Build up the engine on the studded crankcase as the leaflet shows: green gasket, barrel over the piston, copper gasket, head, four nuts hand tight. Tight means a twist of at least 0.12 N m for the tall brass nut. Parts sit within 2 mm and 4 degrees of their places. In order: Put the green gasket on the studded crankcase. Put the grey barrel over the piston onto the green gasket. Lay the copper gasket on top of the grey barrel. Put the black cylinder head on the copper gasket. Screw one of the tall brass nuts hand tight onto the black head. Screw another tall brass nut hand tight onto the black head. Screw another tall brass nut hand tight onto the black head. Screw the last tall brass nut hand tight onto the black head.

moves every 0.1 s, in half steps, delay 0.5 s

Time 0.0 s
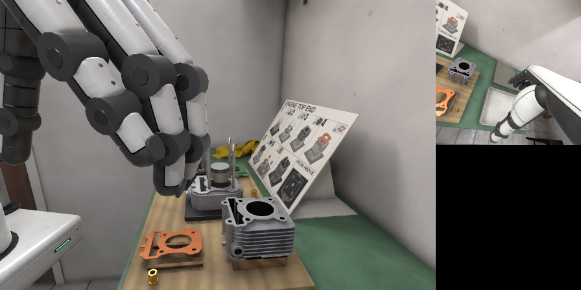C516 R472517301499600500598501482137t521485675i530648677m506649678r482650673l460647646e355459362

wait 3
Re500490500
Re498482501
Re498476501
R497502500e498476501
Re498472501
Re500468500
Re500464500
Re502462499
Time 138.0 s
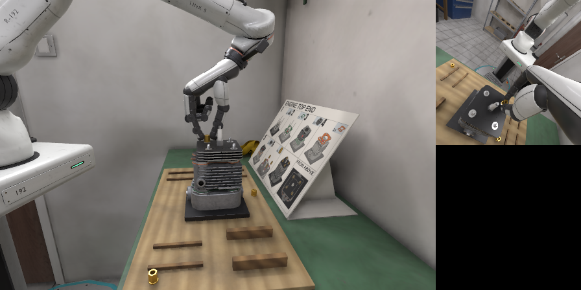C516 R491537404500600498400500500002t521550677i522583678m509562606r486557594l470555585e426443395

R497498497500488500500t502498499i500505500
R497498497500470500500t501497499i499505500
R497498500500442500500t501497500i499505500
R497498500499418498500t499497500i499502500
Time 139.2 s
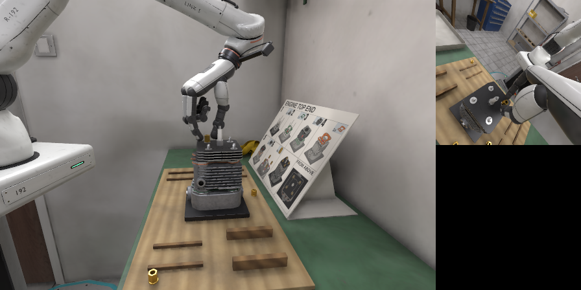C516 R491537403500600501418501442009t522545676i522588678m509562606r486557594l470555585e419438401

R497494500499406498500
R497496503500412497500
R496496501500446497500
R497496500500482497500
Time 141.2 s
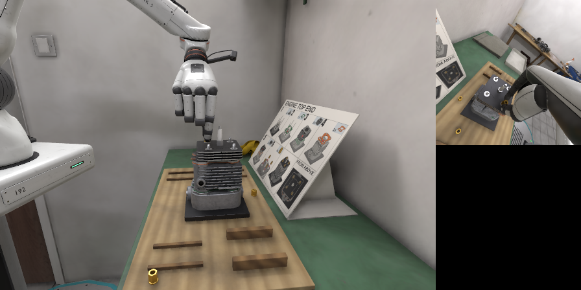C516 R491537403501600499489500401001t521550676i523582678m509562605r486557593l470556584e403427401

R497500497504598502500t503514496i502488496m500500496r500501496l500501497
R497500497503596500500t502513496i502488496m500500496r499501496l500501497
R497500497503598500500t502511497i502489497m500500496r499501496l500501497
R497500497504590499500t501510497i501491497m500500496r499501497l500501497
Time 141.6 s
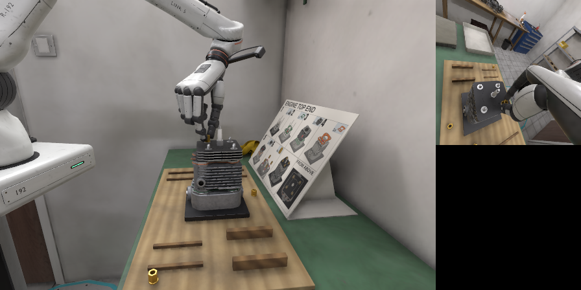C516 R491537404501600499432500426000t521551676i523581678m509562599r486557588l470557579e415435403

R497498497504556499500t501509497i501492497m500501496r500502497
Rt501508498i501493498l500501498
Rt502507498i501494498m500502498r500502499
Rt502509498i501492498r499502499
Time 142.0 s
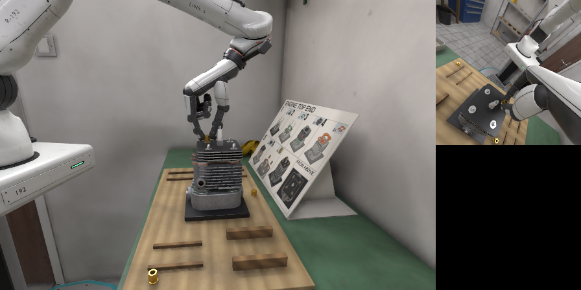C516 R491537404500600499400500491000t521551676i523581678m509562594r486558583l470558575e425442397

R497500497t501507498i501494498
R497500497500488500500t500502499i500498499m500499500r500499500
R497500497500470500500t500499500i500501500m500499501
R497500497500442500500t500499500
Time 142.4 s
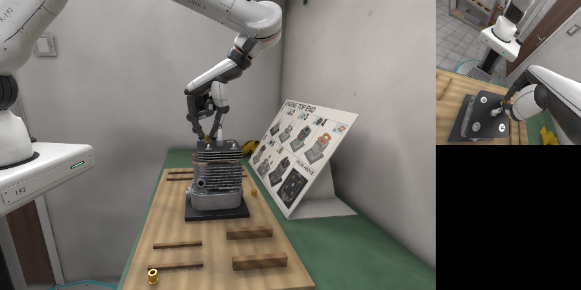C516 R491537404500600500403500525000t521551676i523582678m509563590r486559580l469559572e426442391

R497498497499418498500t500498500i500502500
R497498500497408500500t500497500i500503500
R497498500497406500500t500496500i500504500
R499498498497406500500t500497500
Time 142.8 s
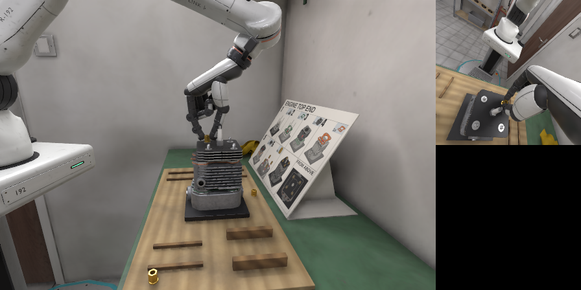C516 R491537404500600500401500514002t521550676i523582678m509563590r486559580l469559572e426443392

R499496498496406498500i499502500m500500503r500499503l500499502
R499496498496406498500m500497506r500501506l500499505
R497496500497406500500m500499510r500499508l501497508
R497496500499406498500r500499505l501499505
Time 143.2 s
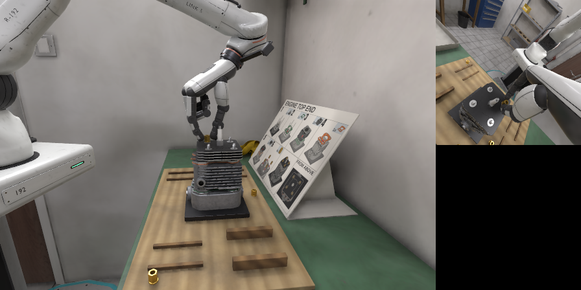C516 R490537403500600501409501458006t521547676i523585678m509563590r486559580l469559572e423441398

R498496501497406497500m499501506r500500503
R498496501497404497500r500500503l500500502
R497496500500412497500m499500503
R496496501500446497500m500500503r499500503l500500502
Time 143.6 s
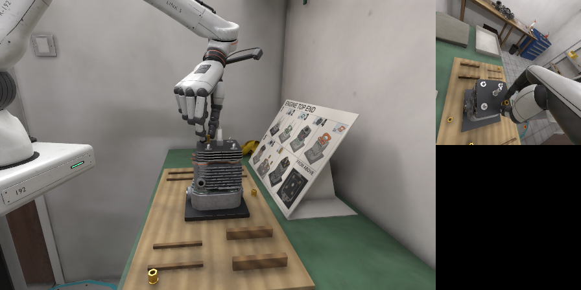C516 R491538403499600500459500409009t521545676i522588678m509561595r486559584l469558576e413433402

R496496501500482497500m500500503r499500503l500500502
Rl501500502
Rr500499502
Rt500502500i500498500l501499502
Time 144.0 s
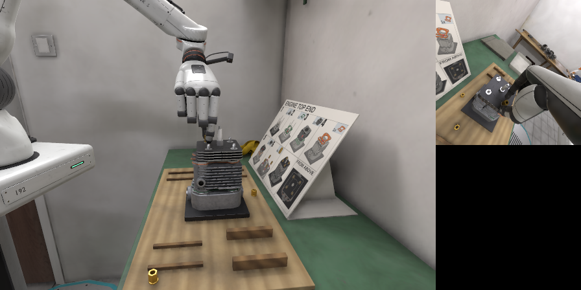C516 R491538403499600499528499404009t521545676i522588678m509562602r486558589l469557580e396424399

Rt500504500i500496500
R497498497500502500500t500504500i500496500
R497498497500508500500t500504500i500496500
R499498498500520500500t500503499i500496499
R500498497500550500500t501512496i502487496m500500497r500500497l500500497
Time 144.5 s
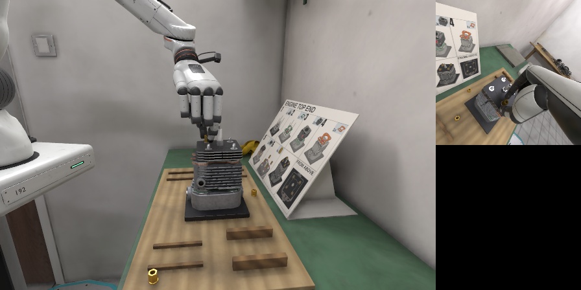C516 R491537403500600499543499410009t521545676i522588678m509562605r485558593l470557583e390421396

R500500497500580500500t502520493i503480492m500500495r500500496l501500496
R500500497501594502500t502521493i503481493r500500496l501501496
R500500497501596502500t503521493m500500495r500500496l501501496
R499500498501598502500i503482493m500500496r500501496l501501496
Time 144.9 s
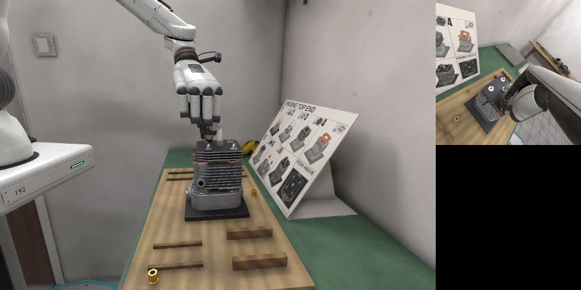C516 R490537403500600499540499409003t521549676i522584678m509562605r486557594l470556585e390421397

R499500498501598502500m500500496r500501496
R500500497501596502500t504519494i503483494m500500496r500501496l500501497
R499500496503598500500t504518494i503484494m500500496r500501496l500501497
R497500497503596500500t504517495m500500496r500501496l500501497
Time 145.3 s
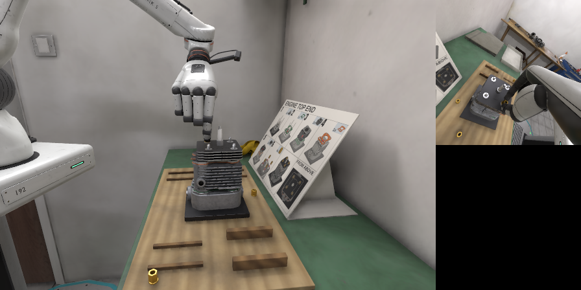C516 R491537403501600500481500402000t520551676i523580677m509562601r486557590l470556580e407430402

R499500496503598500500t503516495i502485495m500500496r500501496l500501497
R499500496503596500500t503515495i502486495m500501496r500501497
R499500496504588499500i502487495r499502498
R497500497504556499500t503513496i502487496m500501498l500501499
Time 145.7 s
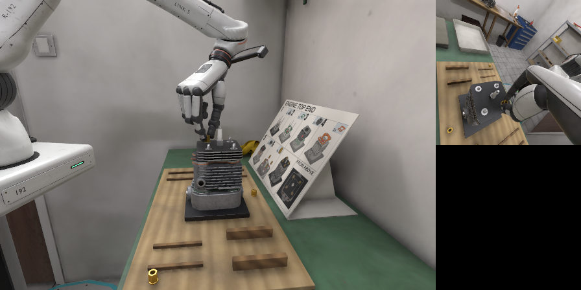C516 R491537404500600499420500440000t521552676i523581677m509562596r486558585l470558576e421439401

Ri502488496r499502499
Rt503514496i502487496
hold
Rt501510497i501491497
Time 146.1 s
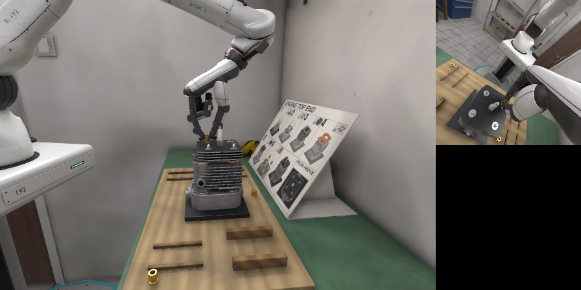C516 R491537404500600498400500508000t521551676i523581677m509563591r486559580l469559573e426443393

R497500497500488500500t500503499i500497499
R497500497500470500500t500499500i500501500
R497500497500442500500i500501500
R497500497500418500500t500498500i500502500
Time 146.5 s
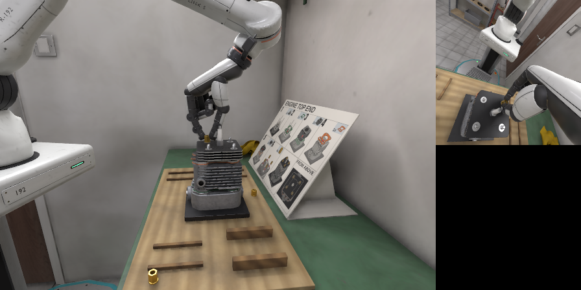C516 R491537404500600500403500525000t522551676i523581678m509564589r485561579l469560572e426442391

R499500498497406500500t500498500i500502500
R499498498497406500500t500497500i500502500
R499496498497404500500i500502500
R499496498496404498500m500500502r500499502l500499501
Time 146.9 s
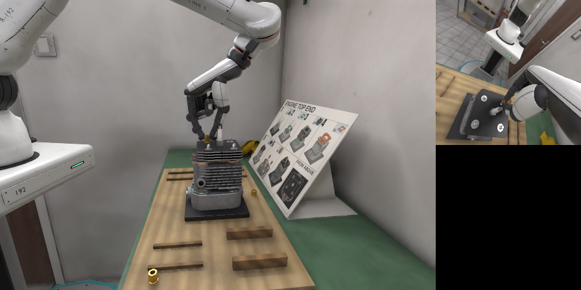C516 R491537404500600500401500514002t521550676i523582678m509564589r485561579l468560572e426442392

R497496500496404498500i499502500m500497505r500498506l501498505
R497496500496404498500t500499500i499502500m500498510r500498505l501496506
R499496498499406498500m500500507r500498509l501497508
R499496498499406498500m500500505l500499505
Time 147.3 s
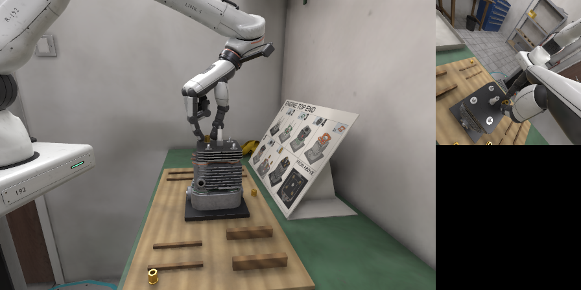C516 R491538403500600501417501443006t521547676i523585678m509564589r485561579l468560572e419438401

R497494500499406498500m499500503r500499507l501501504
R497496503499412498500m499500503r500500503l501500502
R497496503500446497500m500500503r500500503l501500502
Rm500500503
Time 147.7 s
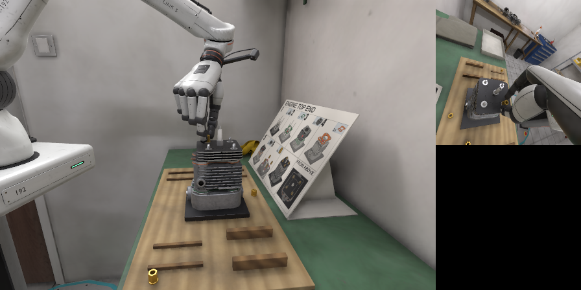C516 R491538403500600500475500403008t521546676i522588678m509561597r486559585l469557577e405428402

R499498498500498497500m500500503l501500502
R499498498m500500503
Rt500501500i500498500m500501503
Rt500503500i500496500
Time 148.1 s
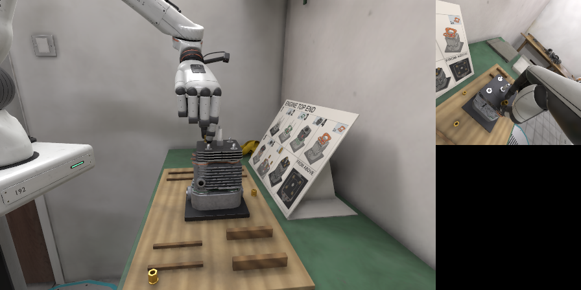C516 R491538403499600499540500408008t521545676i522588678m509562601r486557592l469556582e390421397

R499498498500502500500i500496500
R499498498500508500500t500503500i501496500
R499498498500518500500t500503500
R499498498500548500500i500497499m500500499
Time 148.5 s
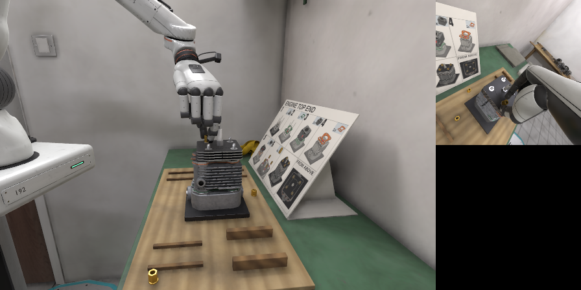C516 R491537403500600500543500410008t521545676i522588678m509561604r486557594l470556584e390421396

R497500497500580500500t501511497i502487496m500500496r500500497l500500497
R500502497500594500500t502520493i503479492m500499495r500500496
R500502497501598502500t503522492i504478492m500500495r500500496l501500496
R499500498501596502500t503521493i503481493m500500495r500500496l501501496
